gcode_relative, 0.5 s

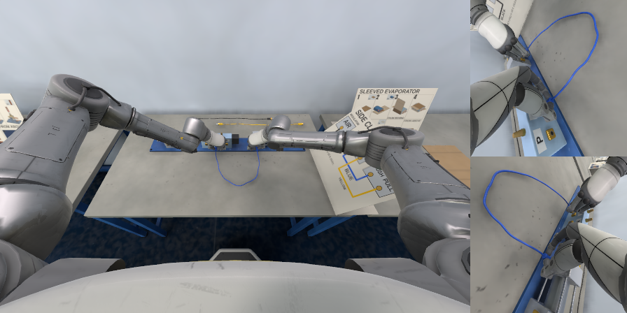R 677 -121 50, 34 -19 -92, 5 98 -19, 0, tips 18 40 122, 22 62 123, 7 48 68, -11 46 60. L 673 104 51, 36 20 -91, -5 98 19, 0, tips 18 -40 122, 19 -64 124, 7 -49 67, -11 -47 60. Base. Head 0 53. Camera 130 -2 713, 60 0 -80, 0 -100 0

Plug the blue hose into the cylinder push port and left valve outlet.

T1 G91 G1 X-0.1 Y0.9 Z0.7
T1 M100 (thumb) 0.9 5.6 -4.9
T1 M100 (index) 1.3 -4.6 -4.1
T2 G91 G1 X0.3 Y0.6 Z0.0
T2 M100 (thumb) 1.0 -6.0 -3.1
T2 M100 (index) 1.6 4.9 -4.0
